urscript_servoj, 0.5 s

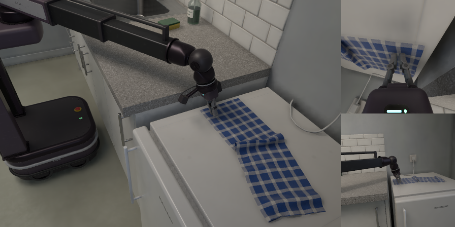R joints 59 254 254 4 -70 -61, 596 -902 873, 23 -26 -94, 1 96 -26, 5. Torso joints 556. Camera 152 -1450 1473, 34 67 -66, 90 -43 3
servoj([1.0384, 0.254, 0.254, 0.0659, -1.2263, -1.0693])
rq_move(238)
set_torso([0.556])

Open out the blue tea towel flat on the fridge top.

servoj([1.0429, 0.270, 0.270, 0.0926, -1.3987, -1.0421])
rq_move(228)
